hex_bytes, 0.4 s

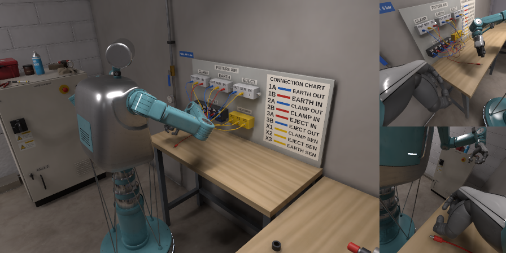R -160 694 1444, -32 92 -21, -78 -13 61, 9, tips 18 30 106, 18 65 108, 6 43 74. L -410 560 1706, 11 91 -41, -97 0 -26, 8, tips 17 -31 106, 18 -63 108, 7 -44 74. Base. Camera 790, -2 41 91, 100 6 0

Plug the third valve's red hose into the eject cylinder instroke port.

79F7AA8B19A779071AE5F800800800800800800800800800800800800800800800EAF800800800800800800800800800800800800
